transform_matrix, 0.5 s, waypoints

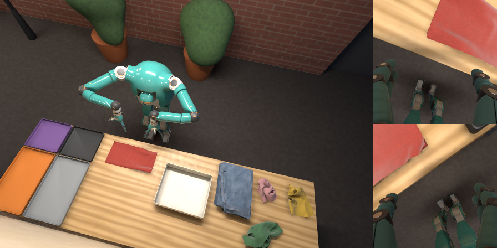R 410 -163 918, 21 1 -98, -51 -85 -12, 126, tips 0 -75 146, 12 74 146, -12 74 146. L 447 149 942, 30 0 -95, 32 -94 11, 126, tips 0 74 146, 12 -73 147, -12 -74 147. Base. Camera 1114 493 2483, -48 -6 -87, -22 97 5
right matrix: 0.831 -0.515 0.210 0.410 -0.528 -0.849 0.010 -0.163 0.173 -0.119 -0.978 0.918; gripper: 0.126; thumb: 0.000 -0.075 0.146; index: 0.012 0.074 0.146; middle: -0.012 0.074 0.146
left matrix: 0.898 0.319 0.304 0.447 0.336 -0.942 -0.004 0.149 0.285 0.106 -0.953 0.942; gripper: 0.126; thumb: 0.000 0.074 0.146; index: 0.012 -0.073 0.147; middle: -0.012 -0.074 0.147
base: 0.000 0.000 0.000

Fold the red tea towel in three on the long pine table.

right matrix: 0.657 -0.708 0.259 0.441 -0.736 -0.677 0.015 -0.162 0.165 -0.200 -0.966 0.913
left matrix: 0.754 0.583 0.304 0.462 0.612 -0.791 0.000 0.152 0.240 0.186 -0.953 0.928; thumb: 0.000 0.075 0.146; index: 0.012 -0.074 0.146; middle: -0.012 -0.074 0.146
